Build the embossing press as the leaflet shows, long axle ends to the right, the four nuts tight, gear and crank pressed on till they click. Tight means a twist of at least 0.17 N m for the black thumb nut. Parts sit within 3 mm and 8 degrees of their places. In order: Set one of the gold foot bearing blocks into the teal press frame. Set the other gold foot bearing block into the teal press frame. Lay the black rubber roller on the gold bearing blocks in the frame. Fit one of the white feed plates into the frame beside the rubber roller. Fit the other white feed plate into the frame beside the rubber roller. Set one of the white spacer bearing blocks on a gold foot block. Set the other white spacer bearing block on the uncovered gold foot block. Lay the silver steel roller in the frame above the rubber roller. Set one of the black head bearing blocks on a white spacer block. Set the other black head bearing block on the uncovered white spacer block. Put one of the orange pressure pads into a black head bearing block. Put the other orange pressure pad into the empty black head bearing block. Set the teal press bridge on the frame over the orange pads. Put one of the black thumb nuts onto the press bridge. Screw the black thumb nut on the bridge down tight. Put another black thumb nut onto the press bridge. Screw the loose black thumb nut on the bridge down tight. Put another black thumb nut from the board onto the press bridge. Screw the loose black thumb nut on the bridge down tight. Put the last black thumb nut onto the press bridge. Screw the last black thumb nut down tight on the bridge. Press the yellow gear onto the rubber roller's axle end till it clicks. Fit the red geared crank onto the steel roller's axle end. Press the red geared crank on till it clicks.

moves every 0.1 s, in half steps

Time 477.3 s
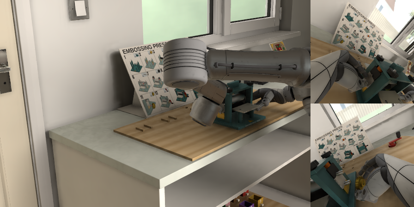C517 R587625634416548473467496594043t514521634i526580636m507580635r489543571e721623642 L549615596567536565569500428005t517460634i525440636m507439635r489457571e515548478

R504498500500498500500
R505496497t501504500i500497500m500498500
Rt501507500i500494500m500495500 Li502492501
Ri500494500
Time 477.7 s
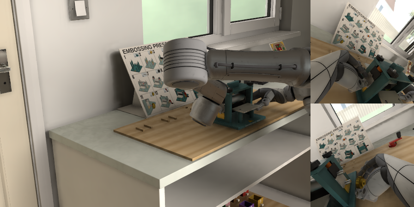C517 R587624634417548472466496594035t514526634i526576636m507577635r489543571e721622642 L549615596567536565569500428005t517460634i525439636m507439635r489457571e515548478

Rt501504500i500495500m500495500
Rm500499500
Rt501509498i499495499m500496499r500501498
Rt501515496i499493498m499494498r500500497
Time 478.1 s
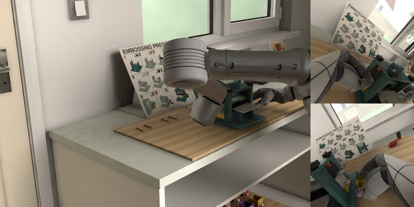C517 R587624634417548472466496594030t515528634i526573636m507575635r489543571e721622642 L549615596567536565569500428005t517460634i526439635m507439635r489457571e515548478

Rt501513497r500500497
Rt501511497i499493498m500493498r500500497
Rt500510498i499494499r500500497
Rt500509498m500494498r500500497 Li503493502
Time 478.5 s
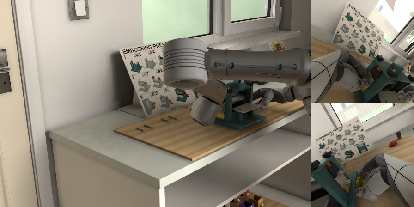C517 R587624634417548472466496594028t515529634i526572635m507575635r489543566e721622642 L549615596567536565569500428005t517460634i526439635m507439635r489457571e515548478

R503498501499498498500t500509498i499495499m500495499r500500497
R503492505494490497500t500508498i499496499m500496499r500501497
R504486507488480495500t500507499i500497499r500501497
R504482507487476494500t500506499m500497499r500501498e512422553
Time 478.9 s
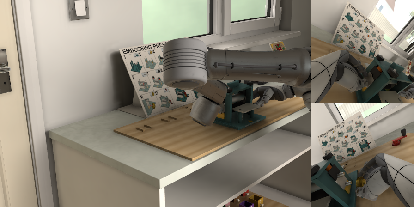C517 R587623634421548461457503590029t515529634i526572635m507575635r489544563e722616646 L549615596567536565569500428005t517460634i526439635m507439635r489457571e515548478

R506478506486472492500t500505499r500501499 Li502493502
R507480508483472491500t500505499i499498500r500501500
R508480507483472491500t500505499r500500501
R506482503486474492500t500505499m499498499r500500502 Li502494502
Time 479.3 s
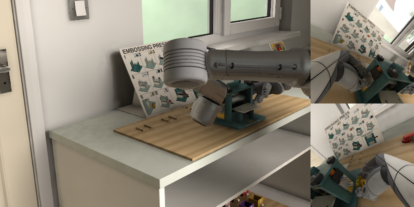C517 R588619634434547441440516579029t515528634i525572636m507575635r489545563e724597657 L549615596567536565569500428005t517460634i526439635m507439635r489457571e515548478

R504484500490478494500t500504499i500498499
R501490497493486495500t500504499r500500502
R499494494496492498500t499504499 Li501494502
R499496494499496498500t500507498i500497499m500497499
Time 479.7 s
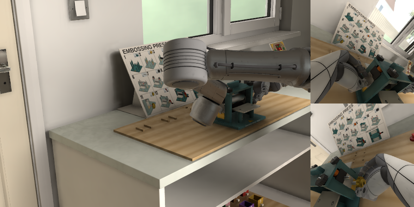C517 R588617632442546433434521572029t515528634i526572635m506575635r489545565e722586661 L549615596567536565569500428005t517460634i526439635m507439635r489457571e515548478

Rt500510498i500496499m500496499r500500499
Rt500511498m500495499r500501497
Rt500512497i499495499m500494498
Rt500511497r500501497
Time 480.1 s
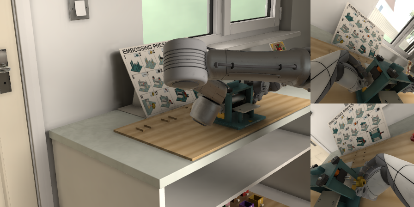C517 R588617632442546433434521572028t515529634i526572635m506575635r489546563e722585662 L549615596567536565569500428005t517460634i525439635m507439635r489457571e515548478

R500498500t499509498
R497496499502498499500t499508498m500495498 Li502493502
R496498498t499508498i499496499m500495499
R498500497503498501500t499509498m500496499
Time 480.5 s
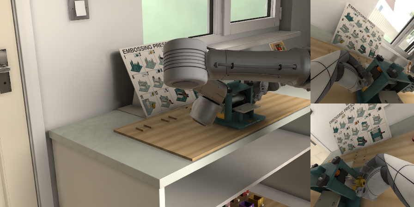C517 R587617632443547433433521571028t515529634i525572635m507574635r489546561e720584662 L549615596567536565569500428005t517460634i525439635m507439635r489457571e515548478

R499498498t499509498r500501499
Rt499509498
Rt499509498 Li503493502
Rt499509498
R503498501498500501500t499509498
R502498499497500502500t498508498
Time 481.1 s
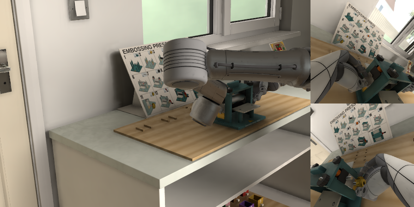C517 R586617632443547432433520571028t515529634i525572635m507575635r489547560e720585662 L549615596567536565569500428005t517460634i526439635m507439635r489457571e515548478

R502498496497500502500t498508498
R500498496t498508498
R499500494t498509498
R501500497t498509498
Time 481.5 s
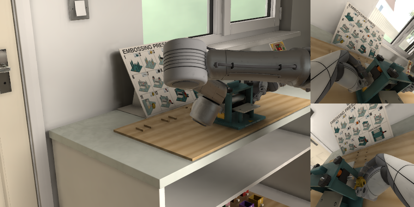C517 R585617631443546432432521571029t515529634i525572635m507575635r489547560e719586662 L549615596567536565569500428005t517460634i526439635m507439635r489457571e515548478

Rt498509498i500496499 Li502494502
R503498501t498509498
Rt498509498
Rt498509498 Li501493502
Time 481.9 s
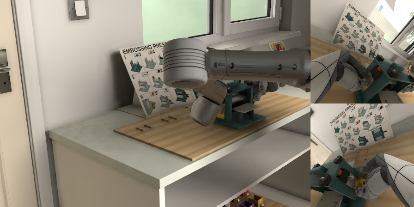C517 R585617631443546432432521571028t515529634i526572635m507575635r489547560e719586662 L549615596567536565569500428005t517460634i526439636m507439635r489457571e515548478

R502498499499500503500t498509498i500497500
R500498496t498509498
R499498494t497509498
R499498494498500501500t497508498
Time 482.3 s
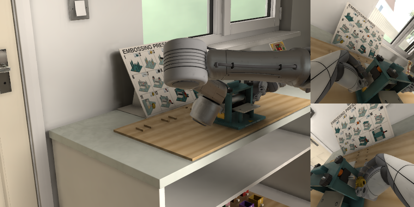C517 R585617630443545432432521571028t515529634i526572636m507575635r489547560e719588662 L549615596567536565569500428005t517460634i525439636m507439635r489457571e515548478

Rt497507499r500499501
Rt497506499i499498499m500496499 Li502493502
Rt497505499m500497499r500499502
Rt498505498i500499499r500499502
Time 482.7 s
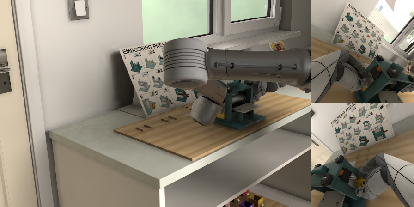C517 R584617630442544431432521570029t515529634i526572635m507575635r489546561e719588662 L549615596567536565569500428005t517460634i525439636m507439635r489457571e515548478

Rt498503499i500499500m500498499
Rt499501500m500499500r500500499 Li503493502
Rt500500501i500500501m500500501
Rt500499500i500501500m500501500 Li503493501
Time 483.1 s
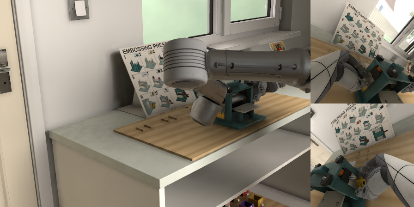C517 R584617630442544431432521570030t515528634i526573636m507576636r489546561e719588662 L549615596567536565569500428005t517460634i526439636m507439635r489457571e515548478

hold
Rt500499499i500502499m500501499
Rt500497500i500503500m500503500 Li502494502
Rt499496500i500504500m500504500
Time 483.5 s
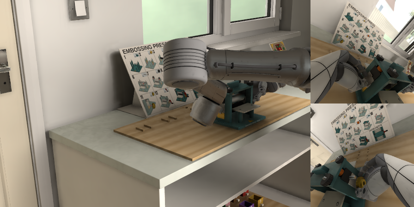C517 R584617630442544431432521570033t515527634i526574635m507577635r489546561e719588662 L550615596567536565569500428005t517460634i526438635m507439635r489457571e515548478

Ri500504500m500503500r500499502
Rm500501500r500499506
Rm500499500r500499506 Li501494502
Rr500499506
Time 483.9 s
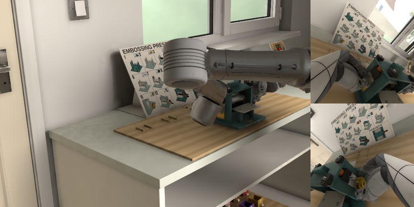C517 R584617630442544431432521570040t514523634i526579635m507580635r489545566e719588662 L550615596567536565569500428005t517460634i526438635m507439635r489457571e515548478

R505500501499502503500r500499505
R513504506495502507500
R519506512492504514500
R521508516490506518500r500500501 Li502495502
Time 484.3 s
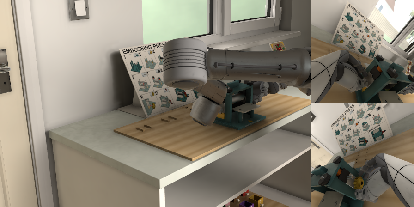C517 R586618631439539431432519571040t514523634i526579635m507579635r489544571e722592659 L550615596567536565569500428005t517460634i525439635m507439635r489457571e515548478

R521510516488506519500t500502500i500498500m500499500
R518512515488504516500t501505500i500495500m500495500
R516510512490504515500
Rt501504500i500495500m500495500
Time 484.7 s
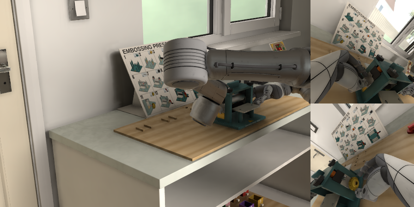C517 R589620634433526431433517572032t515527634i526575635m507575635r489544571e729602653 L549615596567536565569500428005t517460634i526439635m507439635r489457571e515548478

R505500501t501504500i500495500m500495500 Li502494502
R503500501498500501500i500495500m500495500
Rt501504500i500495500m500495500
Rt501504500i500495500m500495500
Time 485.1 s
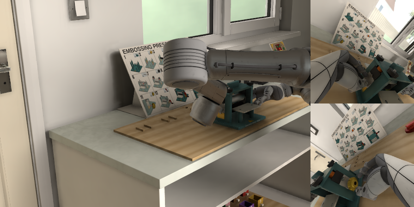C517 R590620634432525431433517572023t515530634i526570635m507570635r489544571e730603652 L549615596567536565569500428005t517460634i526439636m507439635r489457571e515548478

Ri500495500m500495500
Rt501504500i500495500m500495500
Rt501504500i499495500m500495500
Rm500496500
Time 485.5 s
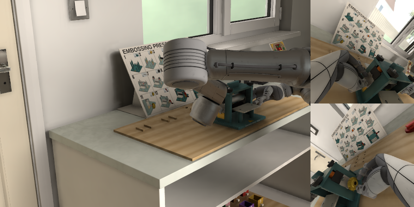C517 R590620634432525431433517572013t516535634i526563635m507564635r489544571e730603652 L549615596567536565569500428005t517460634i526439636m507439635r489457571e515548478

Rt501504500i500497500m500497500
Rt501504500
Rt500501500i500499500
R501498497t500505499i499497499m500497499r500500499
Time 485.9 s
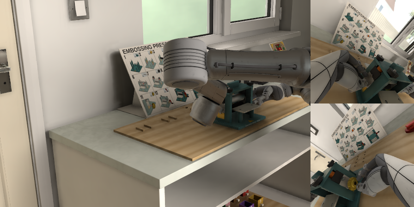C517 R590620634432525431433517572004t517540634i526560636m507560635r489544571e730603652 L549615596567536565569500428005t517460634i526439636m507439635r489457571e515548478

R496498493t500501500i500501500m501500500r500499500
R493498492t500502499i500499499m500499499r500500499
R494498494t500499501i500502501m500501501r500500501
R497498495i500501500 Li501494502
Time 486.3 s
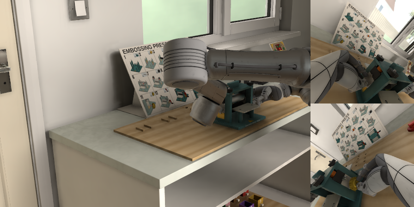C517 R588620633432525431433517572002t517541634i525559635m507559635r489543571e728604652 L549615596567536565569500428005t517460634i526439636m507439635r489457571e515548478

R496498493
R496498493
R497500495
R497500495
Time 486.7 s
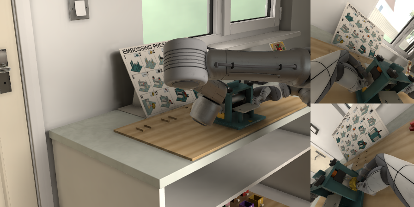C517 R587620632432524431433517572003t517541635i525560635m507560636r489543572e727606652 L549615596567536565569500428005t517460634i525439636m507439635r489457571e515548478

R496498493 Li502493501
R495498491i500501501
hold
R496500489i501502502 Li503493502
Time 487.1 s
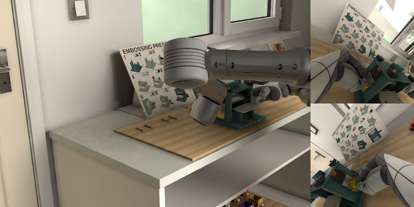C517 R586620632432524431433517572002t517541635i525558634m507560636r489543572e726606652 L550615596567536565569500428005t517460634i525439635m507439635r489457571e515548478

R495500487
Ri501504502
hold
R494498485i501505502 Li502493503
Ri502506502
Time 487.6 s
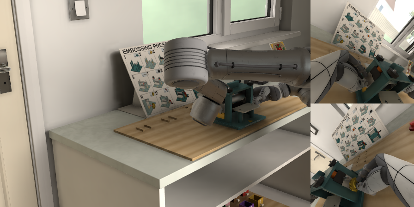C517 R586620632431524431433517573002t517540635i525557635m507560636r489543572e726606651 L549615596567536565570500428005t517460634i526439635m507439635r489457571e515548478

hold
Ri502507502
Ri502508502 Li502492502
R497498488
R502498492i502508502
R505498497i502508502 Li503492502
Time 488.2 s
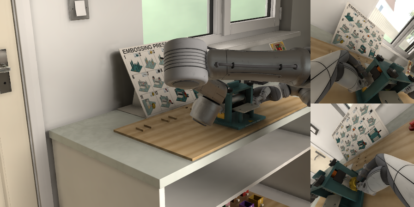C517 R587620632432524431433517572003t517540635i526560635m507560636r489543572e727606651 L549615596567536565570500428005t517460634i525439635m507439635r489457571e515548478

R508498502m500501500
R508496502t499497500i501510502m500504500
R505492501498500501500t499493500i499507500m500508500
R504490500497500502500t498490500i498505499m500510500 Li502493502
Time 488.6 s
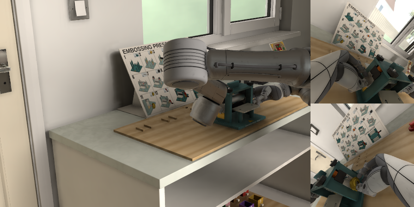C517 R587619632432524431433517572013t516538635i527570637m507564636r489543572e728605652 L550615596567536565569500428005t517460634i526438636m507439635r489457571e515548478

Rt498489499i499505498m500511499
Rt498489500i500507499m500511500
Rt499491500i500508500m500509500
R497498495t499494500 Li502493502
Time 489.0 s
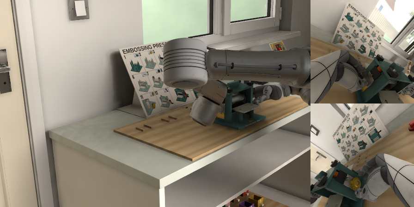C517 R588618632432523430433518572038t514524635i526578636m507578636r489543572e728605652 L550615596567536565569500428005t517460634i526439635m507439635r489457571e515548478

R488498488t501503500i500498500m500498500
R485498486i500498500m500499500e478512501
R485498486t501513498i499495499m500495499r500500498e478512501
R491498489t500502500i500498500m500498500r500500499e484510500
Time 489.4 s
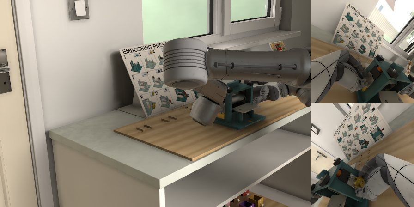C517 R584618629432523430433518572032t515528634i526576635m507577635r489543571e724608652 L549615596567536565569500428005t517460634i526439635m507439635r489457571e515548478

Rt500504499i500497499m500498499e494504501 Li501493502
Rt501509498i500496499m500496499r500500498
Rt501513497i499495499m500495498r500500497
R504498502t501511497r500500497 Li502494502
R505498504t501511498m500495499r500500497
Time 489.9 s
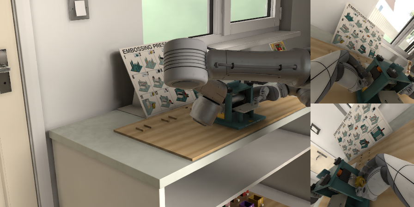C517 R584618629432523430433518572028t515530634i525574635m507575635r489543568e724608652 L550615596567536565569500428005t517460634i525439635m507439635r489457571e515548478

R506500506t500509498r500500497
R508500507t500509498i500497499m500496499r500500497
R508498507t500507498m500497499r500501497
R508498507t500505499i500499500m500498499r500501497
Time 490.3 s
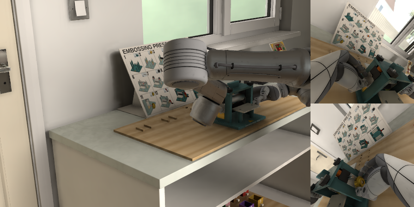C517 R584618629432523430433518572029t515529634i525573635m507575635r489544564e724607652 L550615596567536565569500428005t517460634i526439636m507439635r489457571e515548478

Rt500505499
Rt500504499r500501499
Rt500505499m500499500r500501501
Rt500504499
Rt500503500r500500502
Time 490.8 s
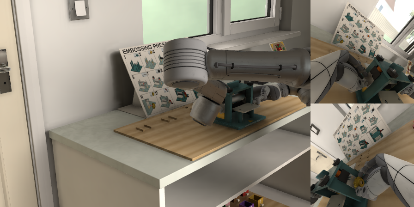C517 R585618630432523430433518572028t515530634i525574635m507573635r489545563e725607652 L549615596567536565569500428005t517460634i526439636m507439635r489457571e515548478

Rt500501500i500499500r500499500
Rt500499500i500501500r500500499
Rm500501500
Rt500499500m500502500 Li502494501
Rt500499500i500502500
Rt500498500i500503500m500503500
Rt499496500i500504500m500504500
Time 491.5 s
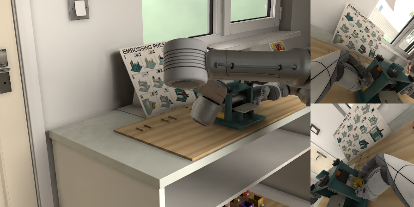C517 R585618630432523430433518572032t515527634i526576635m507576635r489545563e725607652 L550615596567536565569500428005t517460634i526439635m507439635r489457571e515548478

Rt499495500m500503500r500499501
Ri500502500r500499505
Rm500501500r500499506
Rr500499506 Li502495502
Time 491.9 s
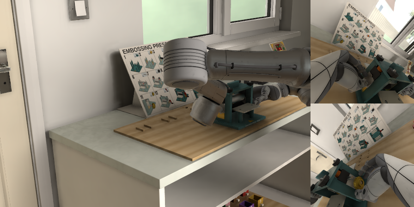C517 R585618630432523430433518572040t514523634i526579635m507579635r489544565e725607652 L550615596567536565569500428005t517460634i526438635m507439635r489457571e515548478

Rt500499500m500501501r500499504
hold
R505498501
R519494512r500500501
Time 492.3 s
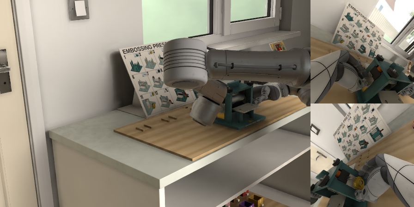C517 R585618630432523430433518572041t514522634i526579635m507580636r489543571e725607652 L550615596567536565569500428005t517460634i526439635m507439635r489457571e515548478

R533488529
R544470539 Li501495502
R545452541
R539438540503500498500
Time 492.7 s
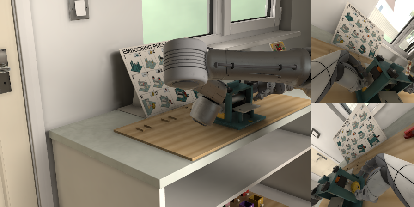C517 R593612637432523431433518572041t514522634i526579635m507580636r489543571e733595654 L549615596567536565569500428005t517460634i525439635m507439635r489457571e515548478

R529434538508498493500t500501500i500499500m500498500
R516452539514496485500t501505500i500496500m500495500
R508474542522496478500t500506499i500497500m500497499
R504488546526496473500t500501500i500499500m500499500
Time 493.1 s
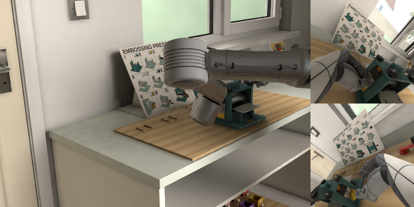C517 R597603646436537432433517572034t515526634i526576635m507576635r489543571e734569660 L549615596567536565569500428005t517460634i525439636m507439635r489457571e515548478

R502492547528496472500t500501500i500498500m500499500e460372519 Li502494502
R503492545528496472500t500508499i500496499m500495499r500500499e460394512
R505492544528496472500t500499500i500499500m500499500r500501500e462418506
R504494539528496472500t500499500r500501500e464440505
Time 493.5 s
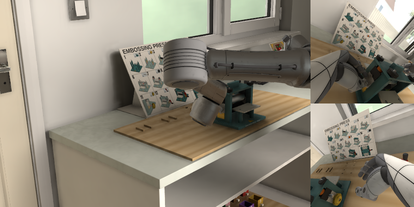C517 R597603657448561440434516574027t515530634i526574635m507573635r489543571e727546663 L549615596567536565569500428005t517460634i526439636m507439635r489457571e515548478

R503492537528496472500i500501501m500502501r500500501e464452505
R502492538528496472500e462462506
R500494539529496474500e460472507
R499494538529496474500
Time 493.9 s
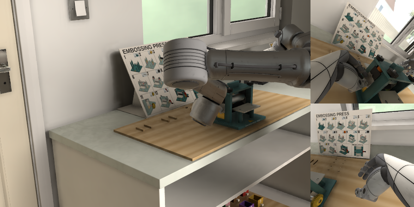C517 R598603666465581454435514575032t515527634i526575636m507575636r489543572e721537663 L549615596567536565569500428005t517460634i526439636m507439635r489457571e515548478

R501494537529496474500
R502496536527496475500 Li502493501
R502496536527496475500
R502496538529496474500
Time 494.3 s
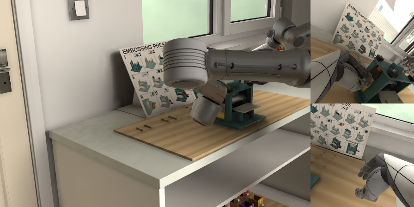C517 R599602673481593468435512575032t515527634i526575636m507575636r489543572e713534665 L550615596567536565569500428005t517460634i526439635m507439635r489457571e515548478

R500496539529496474500
R499496538529496474500
R500498539529496474500e448484502
R499500538529496474500e448488502
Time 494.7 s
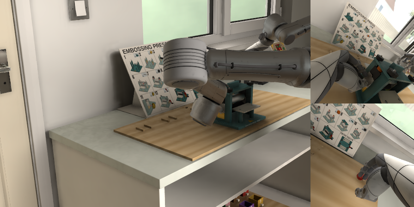C517 R599602683501599488435509575032t515527634i526575636m507575636r489543572e704531665 L550615596567536565569500428005t517460634i526439635m507439635r489457571e515548478

R496498537530496476500e448494502
R500500539530496476500
R504504542530496476500
R504504542530496476500 Li502495502
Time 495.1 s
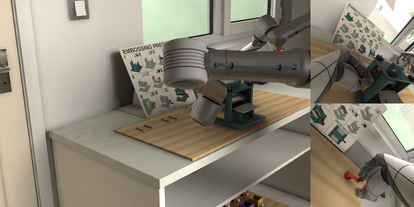C517 R600602692520597510434506575032t515527634i526575636m507575636r489543572e694529666 L550615596567536565569500428005t517460634i526438635m507439635r489457571e515548478

R502502538528494477500
R501504537528494477500
R502508536528496477500
R504514530526496480500
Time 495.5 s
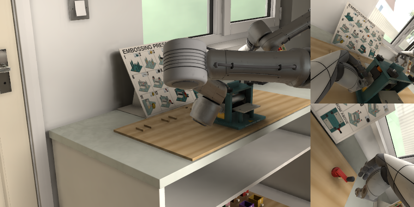C517 R601603703539586532432503574032t515527634i526575636m507575636r489543572e685530666 L550615596567536565569500428005t517460634i526439635m507439635r489457571e515548478

R504518523521496485500e462510499 Li501495502
R504512514513498490500e474508499
R503504505e488504500
Re493502500
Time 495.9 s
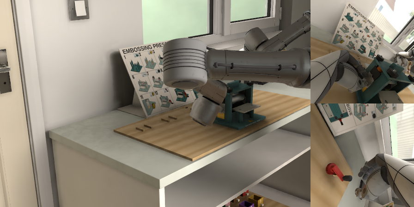C517 R601605707545579541431501573032t515527634i526575636m507575636r489543572e681532666 L549615596567536565569500428005t517460634i526439636m507439635r489457571e515548478

hold
R502500499
R496514500
R490532503501498502500
